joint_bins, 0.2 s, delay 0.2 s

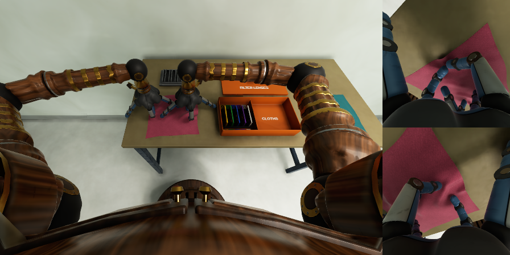R joints 26 77 -97 112 74 -89 -107, 559 14 868, 1 0 -100, -97 -23 -1, 38, tips 0 -29 178, 145 0 158, 0 29 178, -146 0 157. L joints 54 81 -102 121 76 -84 -99, 566 212 865, 0 0 -100, 97 22 0, 0, tips 0 13 168, 140 0 162, 0 -6 164, -140 0 163. Torso joints 304. Base. Head 0 61. Camera 102 2 1530, 48 0 -88, 0 -100 0

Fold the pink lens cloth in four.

128 128 128 128 128 128 128 34 128 131 128 128 128 128 128 126 128 128 128 128 128 128 128 128 128 128 128 37 128 123 128 128 128 128 128 132 128 128 128 128 128 128 128 128 128 128
